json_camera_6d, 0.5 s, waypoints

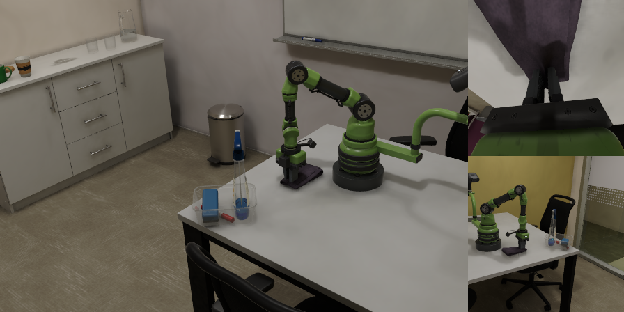R 202 72 1860, 6 89 46, 74 27 -62, 11. Camera 960, -6 -89 -46
{"arm": {"position": [0.202, 0.072, 1.860], "rotation": [0.675, -0.374, 0.636, 0.736, 0.269, -0.621], "gripper": 0.011}}

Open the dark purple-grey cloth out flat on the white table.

{"arm": {"position": [0.202, 0.080, 1.862], "rotation": [0.671, -0.373, 0.641, 0.739, 0.270, -0.617], "gripper": 0.037}}
